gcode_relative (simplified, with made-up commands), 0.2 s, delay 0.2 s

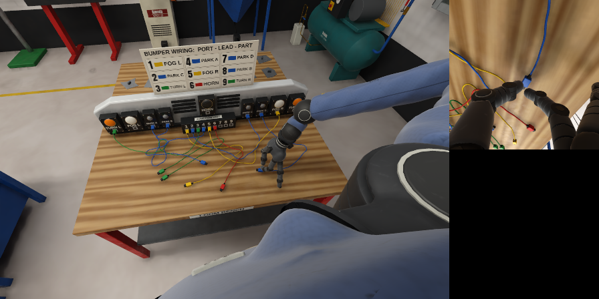R 484 -493 912, 15 20 -97, -97 23 -10, 59, tips 0 -13 177, 15 126 155, -15 11 178. Base. Head -30 53. Camera 118 -48 1752, 52 -30 -80, -51 -86 0

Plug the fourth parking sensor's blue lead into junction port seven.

G91 G1 X0.0 Y0.0 Z0.0 A0.0 B0.0 C0.0 S72.2
M100 (thumb) 0.0 -10.4 -0.9
M100 (middle) 0.0 7.9 -0.9
